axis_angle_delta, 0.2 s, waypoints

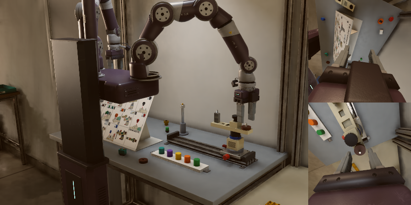R 328 -493 197, 0 0 -100, 97 -25 0, 49. L 303 307 322, 0 0 -100, 99 14 0, 62. Base. Camera -906 -1214 623, 68 69 -24, 71 -71 -3

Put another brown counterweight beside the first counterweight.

right position: -0.1 0.0 3.1; rotation: 0.91 0.38 -0.18 0.1
left position: 0.0 0.0 0.0; rotation: -0.97 -0.23 0.06 0.1
base: 0.0 0.0 0.0
